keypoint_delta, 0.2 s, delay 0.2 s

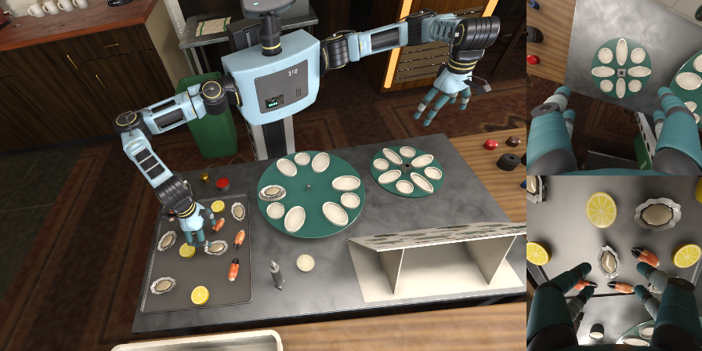R -295 719 382, 7 100 -3, 5 2 100, 59, tips 19 -38 130, 19 38 131, -19 38 131, -19 -38 131. L 450 551 640, 0 100 0, -92 0 -39, 112, tips 19 66 131, 19 -66 131, -19 -66 131, -19 66 131. Base. Camera 824, -12 77 63, 99 15 0

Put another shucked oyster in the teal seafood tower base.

R518508485501503503472499511t500500500i500500500m500500500r500500500 L500500500500500501500501501 B500500500
